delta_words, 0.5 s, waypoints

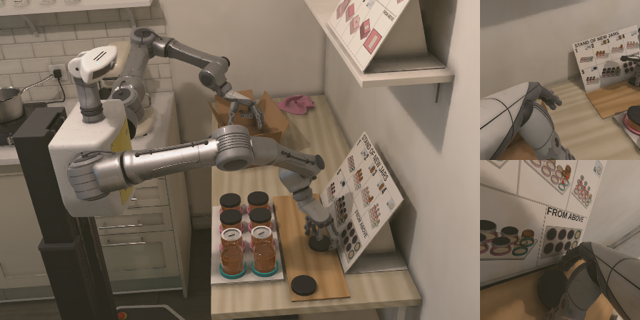R 202 1067 1309, 0 100 0, 64 0 -77, 85, tips 10 0 134, 26 102 135, 7 102 135, -11 43 71. L -28 874 1752, 4 94 -34, -99 0 -12, 93, tips 10 4 134, 26 -106 136, 7 -106 135, -11 -44 71. Base. Camera 1101, -3 50 86, 100 5 0

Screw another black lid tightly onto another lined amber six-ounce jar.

R right 1 down 10 tipaway 0 close 9t501506500i500495500m500495500r500500500 L right 0 open 1t500500500i499501500m499499500r500500500 B500500500
